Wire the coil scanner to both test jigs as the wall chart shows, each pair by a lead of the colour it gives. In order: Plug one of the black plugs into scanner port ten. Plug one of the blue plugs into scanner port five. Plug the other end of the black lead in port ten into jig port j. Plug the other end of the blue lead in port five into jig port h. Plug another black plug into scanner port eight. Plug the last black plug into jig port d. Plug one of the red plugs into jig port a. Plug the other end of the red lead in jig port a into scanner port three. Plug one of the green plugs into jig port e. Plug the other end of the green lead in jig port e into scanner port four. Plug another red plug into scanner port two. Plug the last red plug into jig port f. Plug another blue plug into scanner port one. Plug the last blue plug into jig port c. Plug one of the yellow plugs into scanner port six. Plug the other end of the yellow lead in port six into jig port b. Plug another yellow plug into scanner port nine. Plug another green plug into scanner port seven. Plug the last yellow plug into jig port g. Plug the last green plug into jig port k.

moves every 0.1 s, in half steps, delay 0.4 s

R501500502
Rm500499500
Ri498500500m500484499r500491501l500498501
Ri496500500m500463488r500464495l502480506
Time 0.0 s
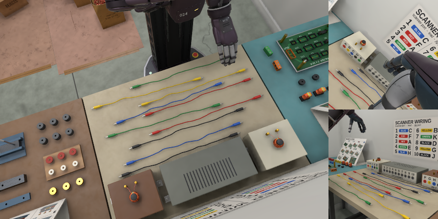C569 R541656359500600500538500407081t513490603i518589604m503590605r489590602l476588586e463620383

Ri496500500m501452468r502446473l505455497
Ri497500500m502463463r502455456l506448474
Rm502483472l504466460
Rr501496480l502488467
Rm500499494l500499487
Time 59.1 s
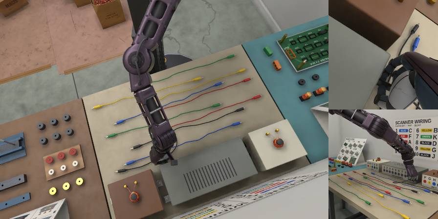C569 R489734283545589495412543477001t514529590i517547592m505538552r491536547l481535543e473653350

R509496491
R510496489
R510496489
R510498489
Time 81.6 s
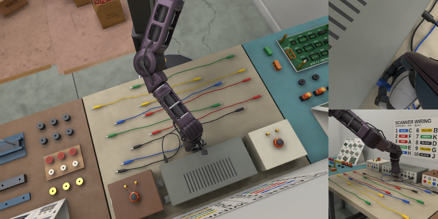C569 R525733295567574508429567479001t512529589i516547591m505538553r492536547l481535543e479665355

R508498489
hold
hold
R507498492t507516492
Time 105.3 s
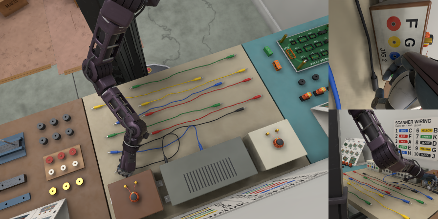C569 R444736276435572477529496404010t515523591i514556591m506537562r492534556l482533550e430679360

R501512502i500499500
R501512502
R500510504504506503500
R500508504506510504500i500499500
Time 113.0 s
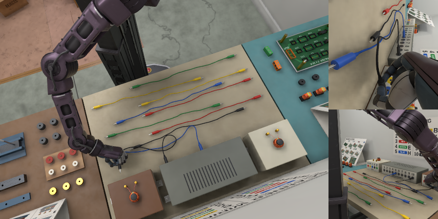C569 R443731280521574437595499531002t514527590i515548592m506537556r492535550l482534545e410653348

R506504488
hold
hold
hold
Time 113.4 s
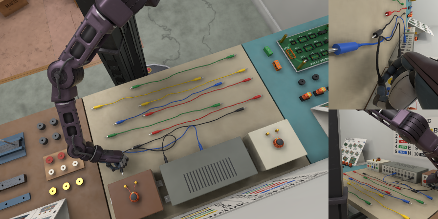C569 R445733277527575439592499539002t514527590i515548592m506537556r492535550l482534545e415655342

R503498501501500502500
R504498498504498503500
R504498494505496502500
R504500494
R504498494
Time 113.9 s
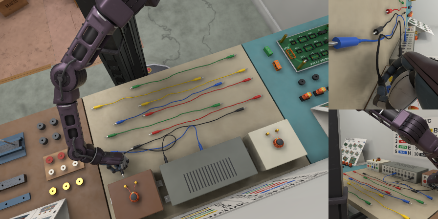C569 R445733275527575440592499539002t514527590i515548592m506537556r492535550l482534545e417656340

R504498498
R504498498
R504498498
R505498496
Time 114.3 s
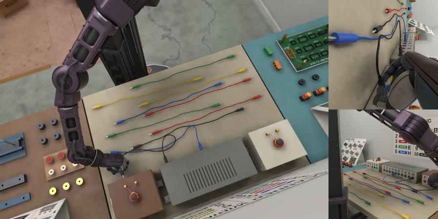C569 R445733274527577442591499541002t514527590i515548592m506537556r492535550l482534545e419655338

R505498496
R505498496
R503498496
R504498498
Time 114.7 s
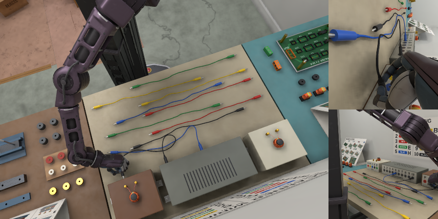C569 R445733273527577442591499541002t514527590i515548592m506537556r492535550l482534545e419656337

hold
R504498500
hold
hold
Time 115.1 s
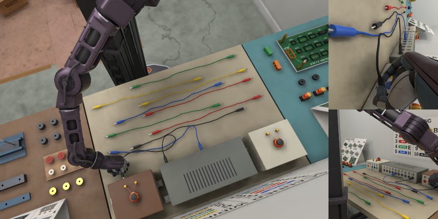C569 R446733272527577442591499541002t515528590i515548592m506537556r492535550l482534545e421656336

hold
R503498501497500499500
R503498501493500499500
R504498503490500498500
R504496503488500497500
R503496501488500497500
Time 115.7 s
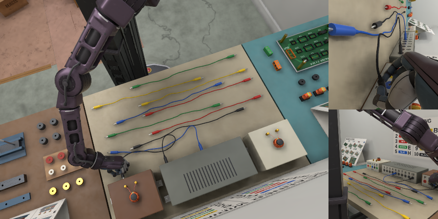C569 R446733272527577442591499541002t515528590i515548592m506537556r492535550l482534545e421656336

R503498501489500496500
R504498500489500496500
R505498502489500496500m500500501r500500501l500500501
R504498503490500498500t500504498i500497498
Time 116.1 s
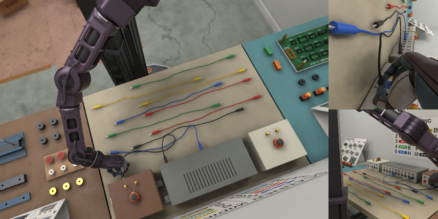C569 R446733272528573438591500541002t515528590i515548592m506537556r492535550l482534545e420657338

Rt500505498i500496498m500500499r500501499l500500499
R503498501t500503499i500497499m500500499r500501499l500500499
Rm499500500l501500500
Rm500500501r500500501
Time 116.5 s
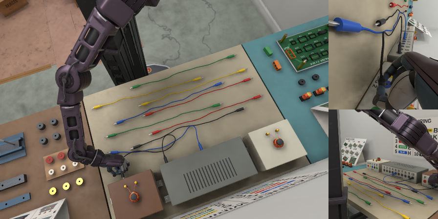C569 R446733272530567433591500541002t515527590i515548592m506537556r492535550l482534545e419659340

Rt500505498i501496498
Rt500509496i501492496
Rt500508496m500501498r500500498l500501499
Rt500509496m500500498l500500498
Rm500500498
Rm500500498r500501498l500501498
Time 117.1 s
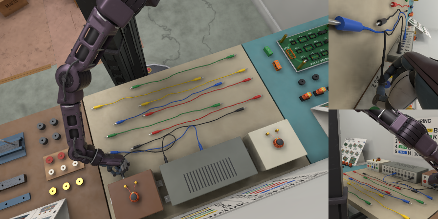C569 R446732272530566431591501541002t515527590i515548592m506537556r492535550l482534545e419659341

Rt500510495i502491495l500501499
Rt500512494i502489494
Rt501514493i503488493
Rt500510496i500492496
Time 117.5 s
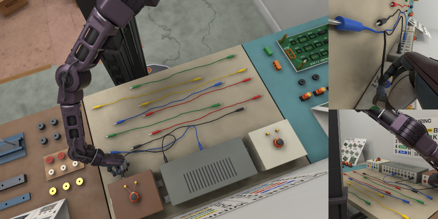C569 R446732272530566431591501541002t515528590i515548592m506537554r492535548l482534544e419659341

Rt501511495i500491495
Rt501513493i502489494
Ri502489493
hold
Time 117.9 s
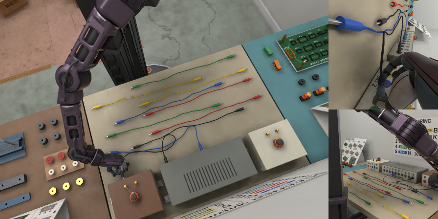C569 R446732272530566431591501541002t515528590i516548592m506537553r492536547l482535543e419659341

R506498499t501515492i498488491
R507498497t502516491i501486490
R507500492t502518490i502485489
R509500491
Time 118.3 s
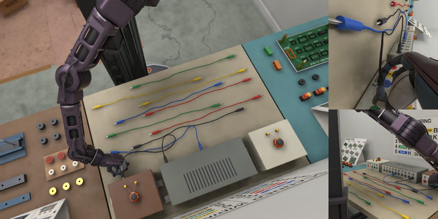C569 R446732272530566431591501541002t515528590i519547593m506537553r492536547l482535543e419659341

R508500489i503485490
R508498489
R509498487
R509498487
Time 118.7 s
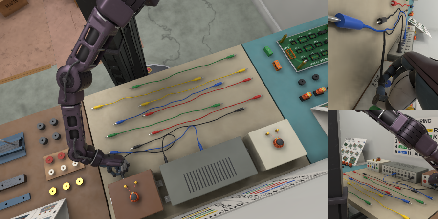C569 R446733271530566431591501541002t515528591i515547592m506537553r492536547l482535543e420659340

R511500486
R510500484
hold
hold
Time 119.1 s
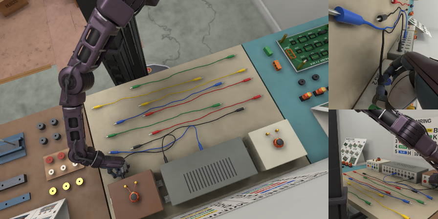C569 R446733270530566431591501541002t516528590i516547592m506537553r492536547l482535543e422660338

hold
hold
R506500495
R507500497
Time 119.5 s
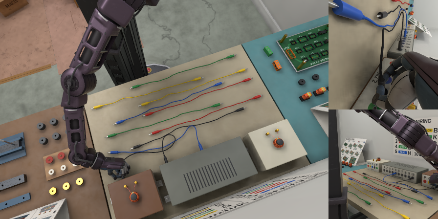C569 R447733269530566431591501541002t516528590i516548592m506537553r492536547l482535543e423660337

R506500499
R505498502
hold
R505498502
hold
R505500502
hold
